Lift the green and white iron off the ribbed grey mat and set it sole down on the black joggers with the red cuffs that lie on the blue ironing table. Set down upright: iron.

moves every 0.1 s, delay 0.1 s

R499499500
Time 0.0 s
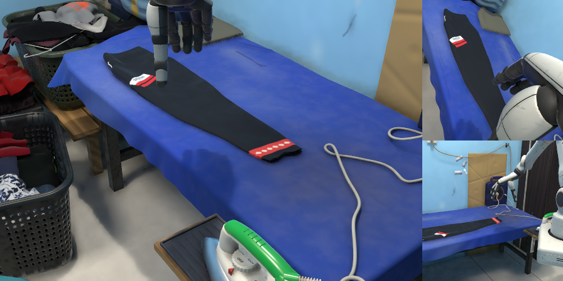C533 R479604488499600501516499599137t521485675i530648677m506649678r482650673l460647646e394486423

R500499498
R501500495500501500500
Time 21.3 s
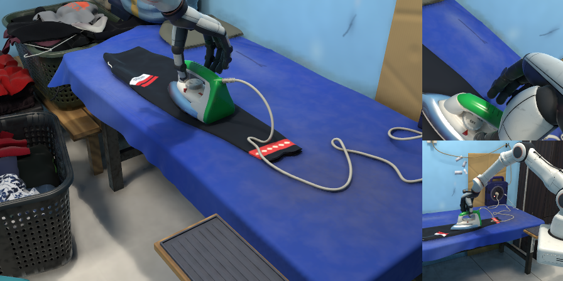C533 R491640553500600501576499565068t521522677i530611678m506611678r482612672l461614655e407519465

R499489500t500493500i500507500m500507500r500507500l500507500
R500486500t500497500i500502500m500502500r500502500l500502500
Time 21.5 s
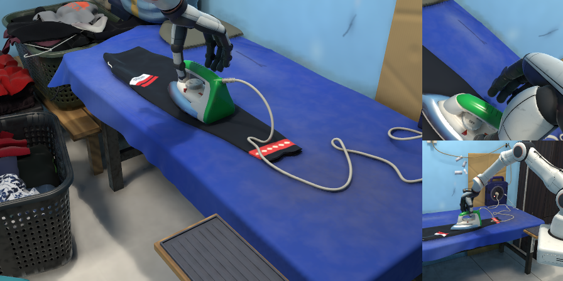C533 R490638553500600501576499565074t521519677i530614678m506614678r482615672l461618655e407518465

R500482500t500492500i500507500m500508500r500508500l500507500
R499480499t500498500i500502500m500502500r500502500l500502500
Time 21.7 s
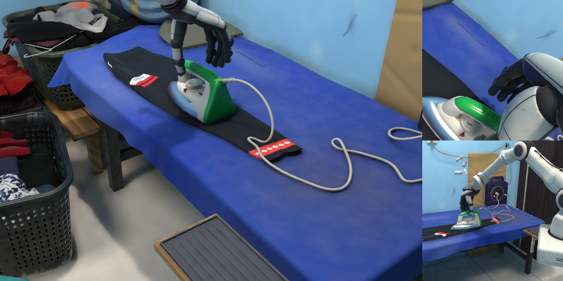C533 R491635553500600501576499565080t521516677i530617679m506617678r482618672l461621655e406517464

R499477500t500493500i500507500m500507500r500507500l500506499
R499475501t500497500i500503500m500503500r500502500l500502500
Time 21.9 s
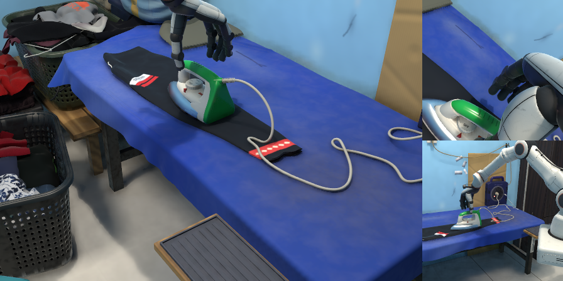C533 R491631553500600502576499565086t521513677i530620679m506620678r482621672l461624655e405515463

R499474501t500492500i500508500m500508500r500508500l501503500
R499473500t501497500i500503500m500503500r500503500l501501500
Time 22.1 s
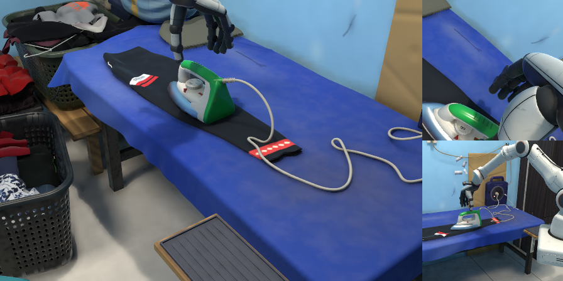C533 R491625554500600502576499565092t521510677i530623679m506623678r482624672l461627655e404513462

R499474499t501492500i500508500m500507500r500508500l500507498
R500474499t500496500i500503500m500503500r500504500l499506498
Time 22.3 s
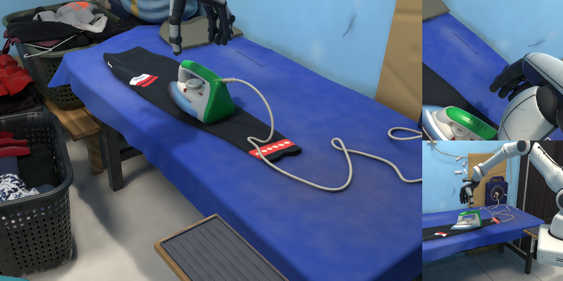C533 R490620554500600502576499565099t521507677i530626679m506627678r482627672l462627655e403510461

R500475499t500491500i500508500m500508500r500508500l499509496
R500476499t500496500i500503500m500504500r500503500l500504498
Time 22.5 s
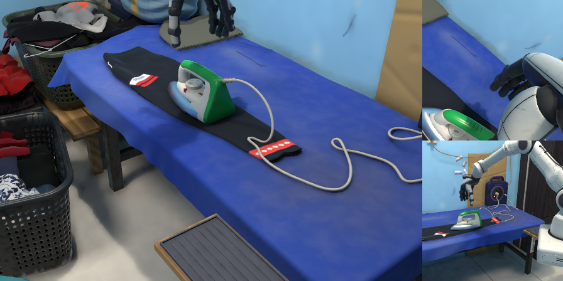C533 R491614554500600502576499565106t521503677i530630679m506630678r482631673l461632653e402508460

R499478498t500492500i500508500m500508500r500508500l500507497
R499480498t500496500i500504500m500504500r500504500
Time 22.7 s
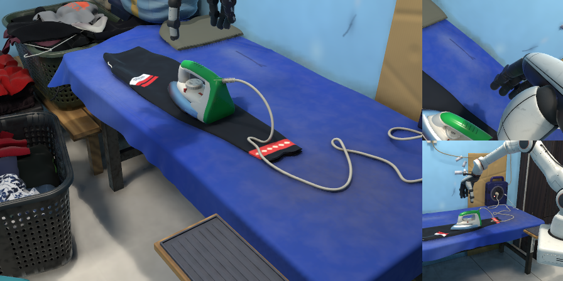C533 R491610554500600502576499565114t521499677i530634679m506634678r482634673l462632653e401507459

R499483499t500492500i500509500m500509500r500509500l499509496
R499487499t500496500i500504500m500505500r500504500
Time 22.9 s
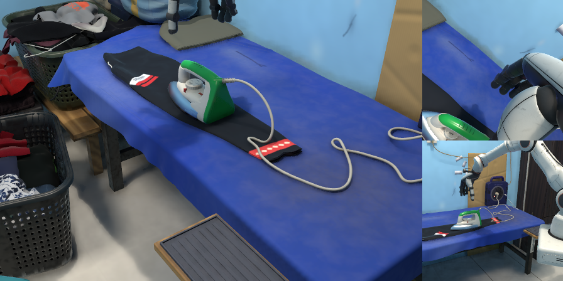C533 R491605553500600502576499565122t521495677i530638679m505637678r482638673l461638650e400505458

R499491499t500492499i500507499m500509500r500509500l499507496
R499494499t500493498i500505498m500508499r500507500l499507496
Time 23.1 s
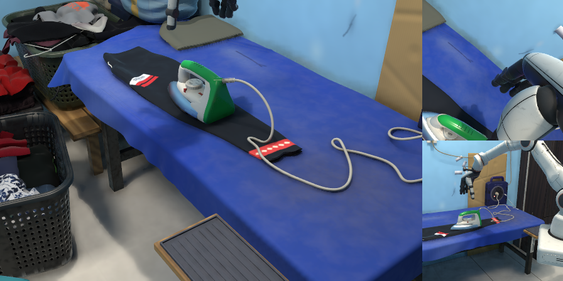C533 R491603553500600502576499565130t521491677i530641679m505642678r482643673l461640650e400504457

Rr500506500
Ri500506498m500503500
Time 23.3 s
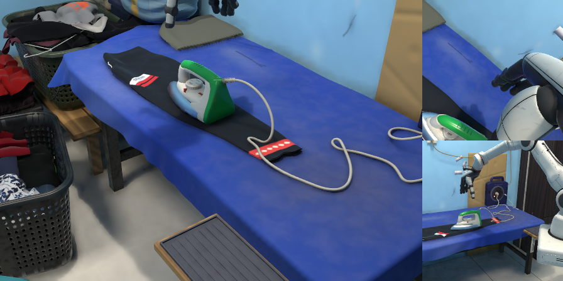C533 R490602553500600501576499565137t521486676i530643679m505648678r482648673l461642648e400504457

hold
hold
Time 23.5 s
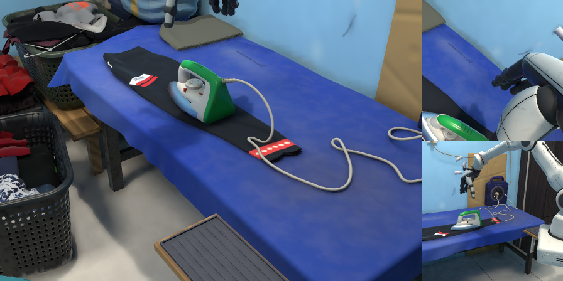C533 R490602553500600501576499565137t521484675i530644678m505650678r482649673l461643648e400504457

hold
hold
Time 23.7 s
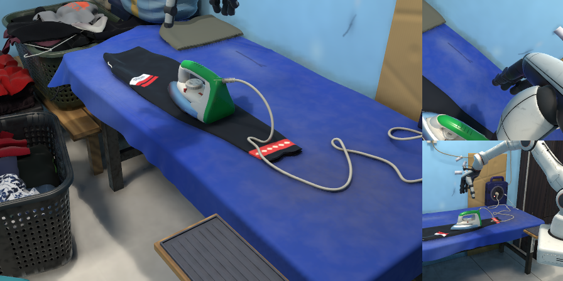C533 R490603553500600501576499565137t521484675i530646678m505650678r482650673l461643648e400504457

hold
hold
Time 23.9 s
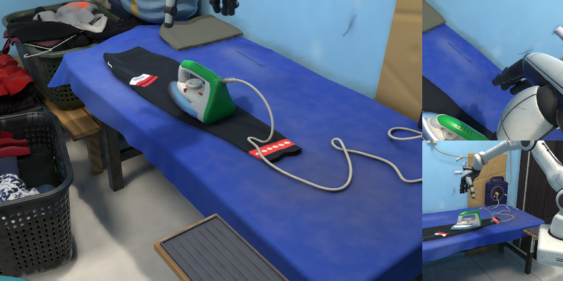C533 R490603553500600501576499565137t521484675i530646678m505650678r482650673l461643648e400504457

hold
hold
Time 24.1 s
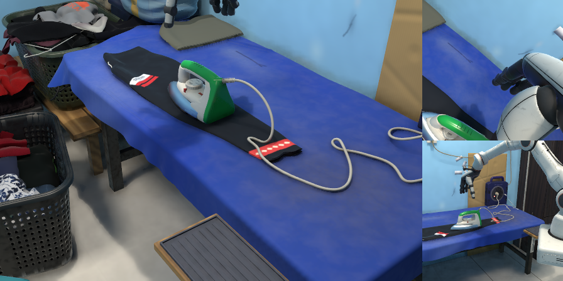C533 R490603553500600501576499565137t521484675i530646678m505650678r482650673l461643648e400504457

hold
hold
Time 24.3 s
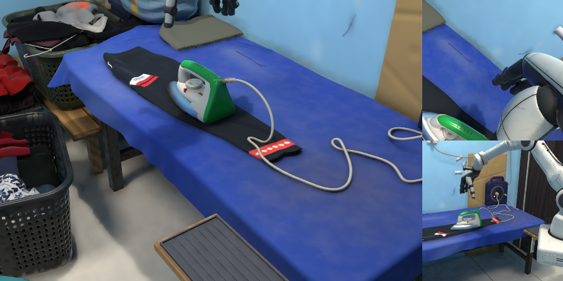C533 R490603553500600501576499565137t521484675i530646678m505650678r482650673l461643648e400504457

done
